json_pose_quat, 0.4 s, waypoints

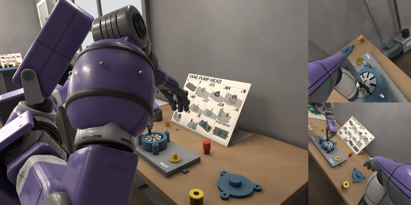R 331 -300 324, 0 -1 -100, 91 42 -1, 96, tips 16 -32 111, 21 125 112, 4 125 113, -13 126 109. L 517 131 119, 0 0 -100, -9 100 0, 6, tips 15 -31 124, 16 -60 125, 7 -45 63, -10 -43 55. Base. Camera 104 -717 517, 44 85 -30, 87 -48 -7
{"right": {"position": [0.331, -0.300, 0.324], "rotation": [0.001, 0.540, 0.842, -0.004], "gripper": 0.096, "thumb": [0.016, -0.032, 0.111], "index": [0.021, 0.125, 0.112], "middle": [0.004, 0.125, 0.113], "ring": [-0.013, 0.126, 0.109]}, "left": {"position": [0.517, 0.131, 0.119], "rotation": [0.000, 0.045, -0.999, -0.001], "gripper": 0.006, "thumb": [0.015, -0.031, 0.124], "index": [0.016, -0.060, 0.125], "middle": [0.007, -0.045, 0.063], "ring": [-0.010, -0.043, 0.055]}, "base": [0.000, 0.000, 0.000]}

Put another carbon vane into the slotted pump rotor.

{"right": {"thumb": [0.015, -0.032, 0.111], "index": [0.021, 0.125, 0.111], "middle": [0.004, 0.126, 0.113]}, "left": {"position": [0.517, 0.132, 0.113], "rotation": [-0.001, 0.054, -0.999, -0.005], "gripper": 0.000, "thumb": [0.017, -0.046, 0.120], "index": [0.018, -0.045, 0.120], "ring": [-0.010, -0.044, 0.056]}}
